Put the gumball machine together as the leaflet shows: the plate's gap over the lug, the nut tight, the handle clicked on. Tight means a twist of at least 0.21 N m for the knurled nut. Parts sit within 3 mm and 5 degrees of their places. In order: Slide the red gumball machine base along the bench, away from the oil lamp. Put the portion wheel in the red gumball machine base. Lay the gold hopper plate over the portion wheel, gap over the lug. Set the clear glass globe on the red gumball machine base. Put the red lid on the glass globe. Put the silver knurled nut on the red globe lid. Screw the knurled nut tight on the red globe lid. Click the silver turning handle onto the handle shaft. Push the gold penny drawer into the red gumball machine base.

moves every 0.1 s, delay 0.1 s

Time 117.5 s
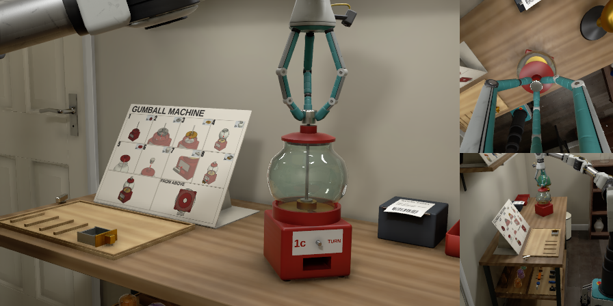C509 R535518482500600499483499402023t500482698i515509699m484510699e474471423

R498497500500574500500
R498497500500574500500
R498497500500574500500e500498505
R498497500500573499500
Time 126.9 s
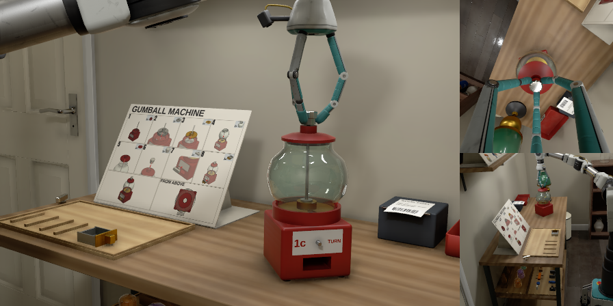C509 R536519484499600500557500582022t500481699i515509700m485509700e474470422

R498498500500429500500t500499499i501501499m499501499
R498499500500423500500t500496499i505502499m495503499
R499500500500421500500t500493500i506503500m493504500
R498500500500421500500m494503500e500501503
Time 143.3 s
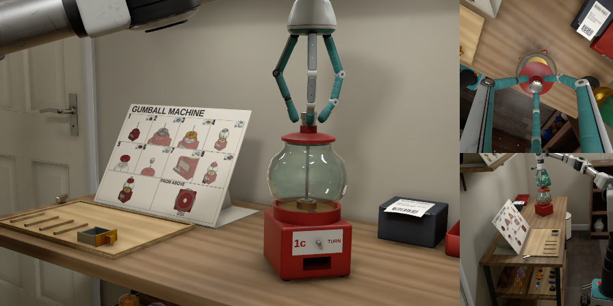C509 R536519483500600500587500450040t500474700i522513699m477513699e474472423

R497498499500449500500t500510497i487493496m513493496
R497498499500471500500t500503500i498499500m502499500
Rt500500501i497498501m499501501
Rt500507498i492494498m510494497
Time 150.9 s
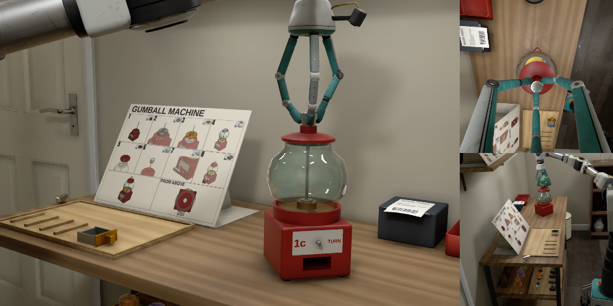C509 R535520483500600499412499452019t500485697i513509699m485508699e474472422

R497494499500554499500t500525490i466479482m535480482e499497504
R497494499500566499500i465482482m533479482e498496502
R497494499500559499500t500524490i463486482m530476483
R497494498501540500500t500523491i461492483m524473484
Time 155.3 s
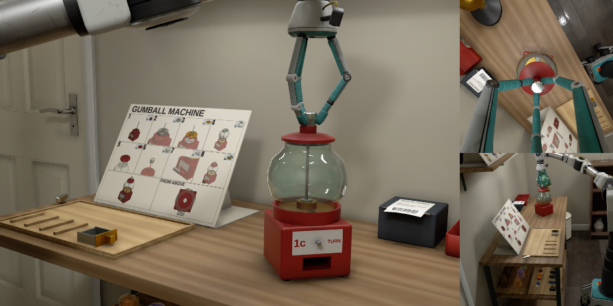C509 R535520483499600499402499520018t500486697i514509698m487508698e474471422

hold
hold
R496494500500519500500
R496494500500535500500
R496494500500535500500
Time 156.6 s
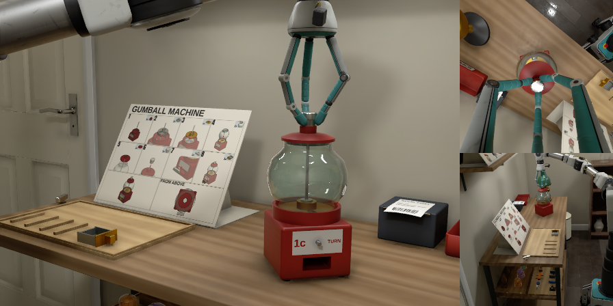C509 R535520484500600500414500552018t500485697i517504698m490511698e474471422

R496493499500521500500i463494485m521473486
Ri463496485m520472486
Rt501520493i463498485m519471486
R497493500t501520493i463500486m519470486
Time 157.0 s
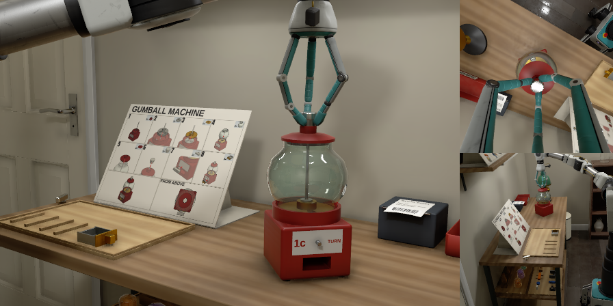C509 R535520484499600500425499566018t500485697i516502698m490512698e474471422

Rt501520493i464501486m518469486
Rt501520493i464502486m518468486
R497493501500503499500t501518493i464504487m517468486
R497493501500507499500t501518493i464505487m516467486
R497493500500512499500t501518494m515467487
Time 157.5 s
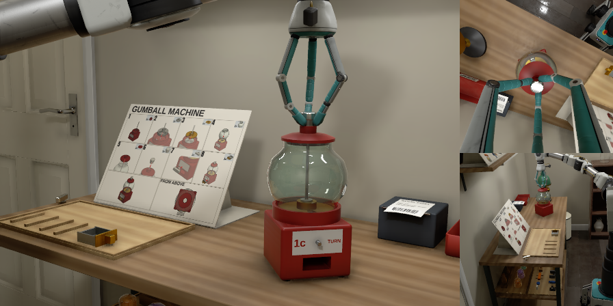C509 R535520484499600500425499567018t500485698i516502698m489512698e474471422

R497493500500511500500t501518494i465505488
R497493500500508500500
Rt501517494i466505488m514468487
Rt501518493i472496488m512470488
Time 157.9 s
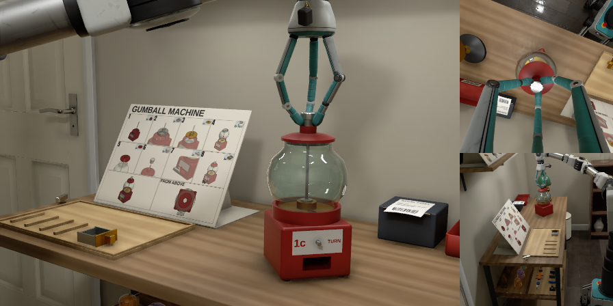C509 R534520484499600500432499573018t500484698i512511698m490511698e474471422

R497494498t501517494i502481498m512480491
Rt500511496i516488506m510513501
Rt500507498i520495508m503513503
Rt500505498i521497508m500513503
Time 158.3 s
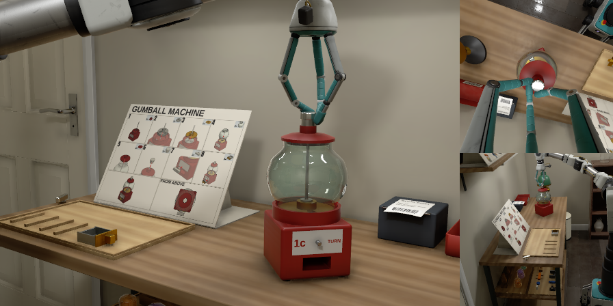C509 R535520484499600500434499575019t500485699i485511688m493488693e474471422

Rt500495500i526501508m490515505
Rt500484501i531506507m481517504
Rt500482502i533508508m481517504
Rt500487501i528505504
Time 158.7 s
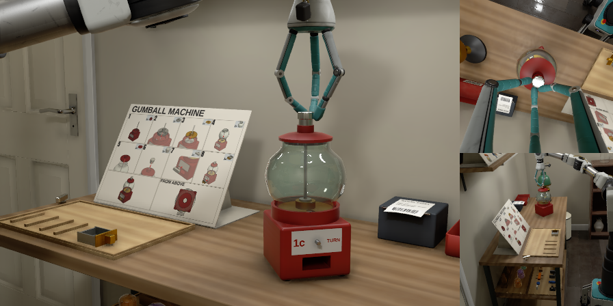C509 R535518485499600501434499575024t500477699i505515696m484505698e474470423

Rt500495501i511500501
Ri503498500
hold
hold
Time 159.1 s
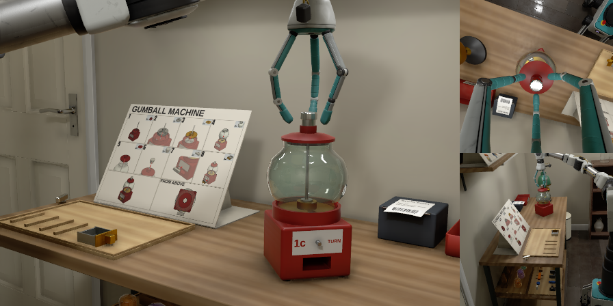C509 R534519484499600500434499575053t500467700i529517700m472516700e474471423

hold
R498498500
R498496500
R498491500
R498485500
R491477506500499499500
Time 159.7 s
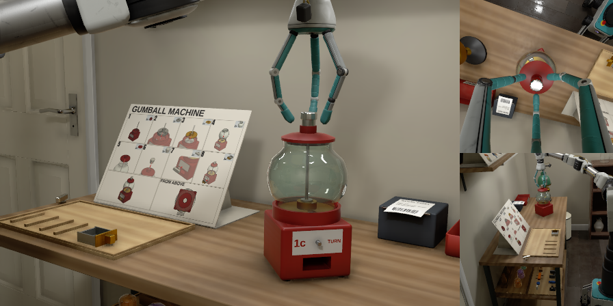C509 R535518484499600500434499575053t500467700i529517700m472516700e474470423

R481470514500497499500
R466472524500495500500
R453482533500494500500
R445495539500493500500
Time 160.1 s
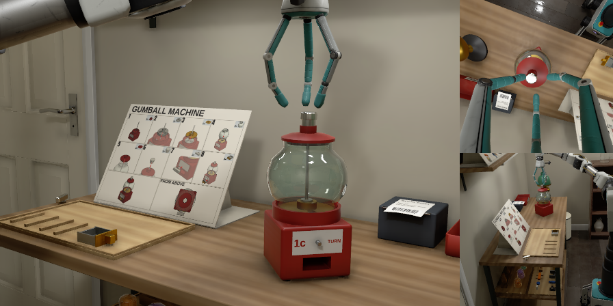C509 R529510489500600500431500573053t500467700i529517700m472516700e472466425

R442504541500493500500
R441509542500493500500e501503508
R441514542500493501500t500502500i499499500m501500500e500502511
R441516542500493501500t500503499i497498499m502499499e500503514
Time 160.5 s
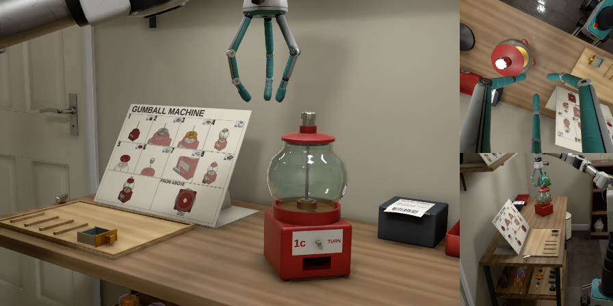C509 R513511500500600500426500568053t500467700i529517700m472516700e473467426

R442518542500493501500t500509497i489494497m510494497
R443520542500492501500t500503500i497498500m502499500
R442521542501492501500t500506499i494496499m506496499
R441523543501492501500t500497502i504502502m497502502
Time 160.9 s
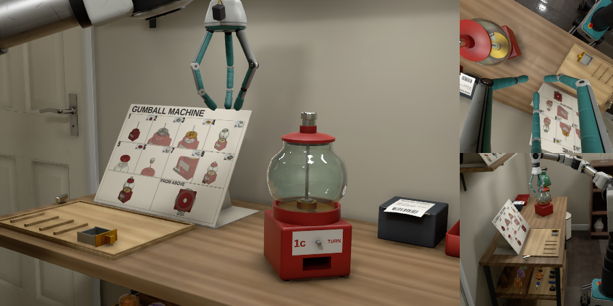C509 R495517514500600499421501562037t500474698i521512698m478512698e472467432

R440522545501493501500
R440523545500493500500i504502501
R441524543500493500500t500499500
R443526542500493500500
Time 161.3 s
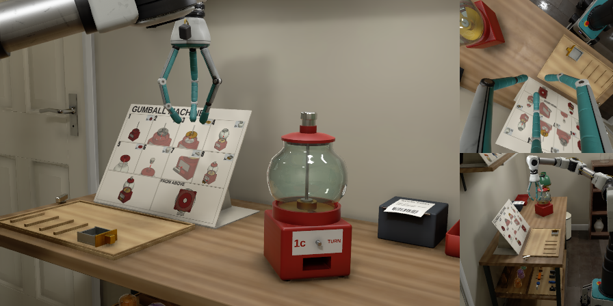C509 R477524529500600500416500555044t500471700i525514700m476514700e472469442

R445526542501493501500e490507538
R445527542501492501500
R444526541501492500500
R442526538501492500500
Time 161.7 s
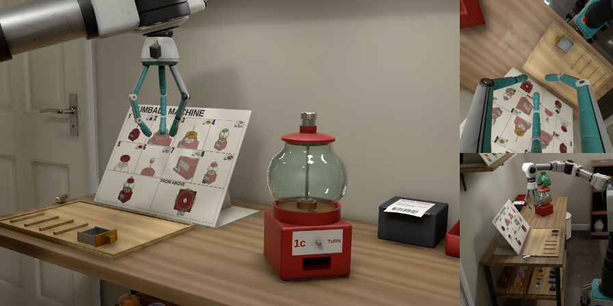C509 R457534545500600499412500547044t500471700i525514700m476514700e467472458

R441525537501493500500
R442524537500493500500
R443523538500493500500
R443523539500493500500
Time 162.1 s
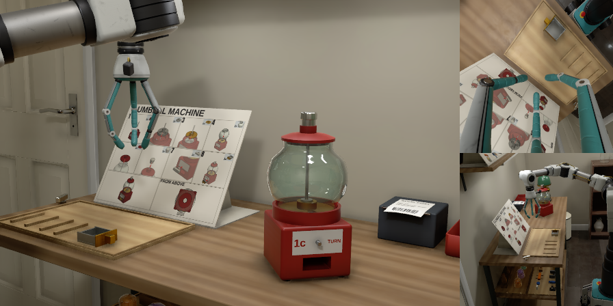C509 R441542555500600500408500540044t500471700i525514700m476514700e463474469

R443522540501493500500
R444522540501493500500
R444522540501492500500
R444524539501492500500
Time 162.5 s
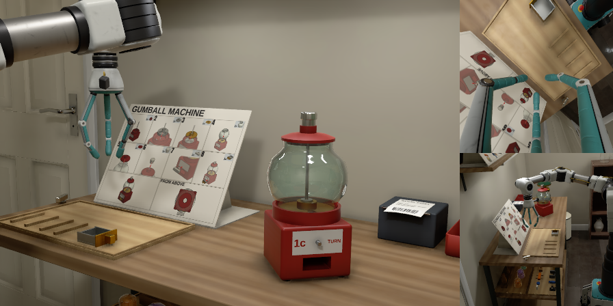C509 R422550570500600499405500532044t500471700i525514700m476514700e450479488

R445525539501492500500
R446525540501493500500
R446525541501493500500
R447526540501493500500
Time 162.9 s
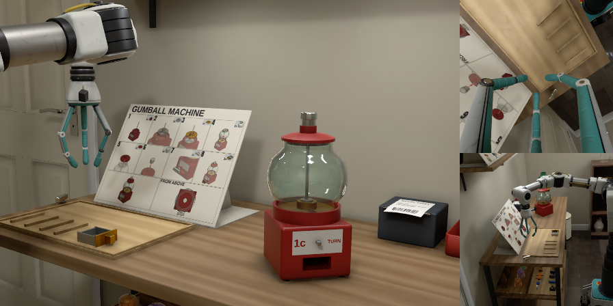C509 R405558583499600499403500524044t500471700i525514700m476514700e436484502

R449528535501493500500
R458526528501494500500
R470523519
R483515512
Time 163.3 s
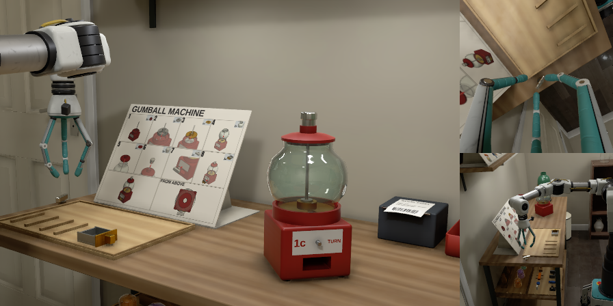C509 R389567595499600499401499516044t500471700i525514700m476514700e420491512

R492508505501499500500
hold
hold
hold
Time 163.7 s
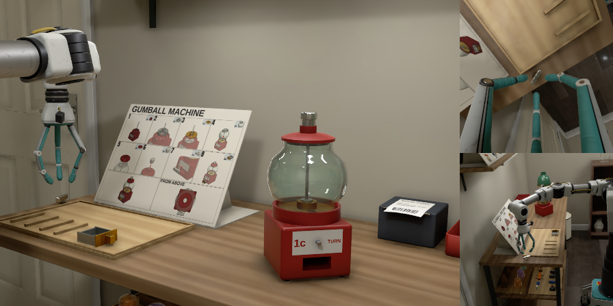C509 R387570597499600500401499515044t500471700i525514700m476514700e418492513

hold
hold
R500499499
R501499498
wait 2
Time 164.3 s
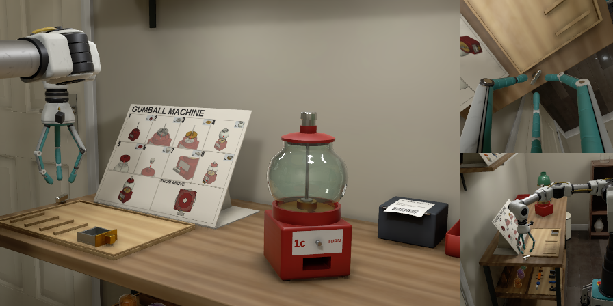C509 R387570597499600500401499515044t500471700i525514700m476514700e419492512

hold
hold
R499503500
R499509501
R499519502500500499500
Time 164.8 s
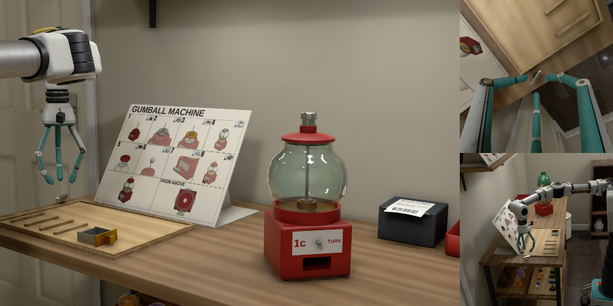C509 R387571597499600500401499515044t500471700i525514700m476514700e419493512

R499527502
R498528502
R498524501
R498516500
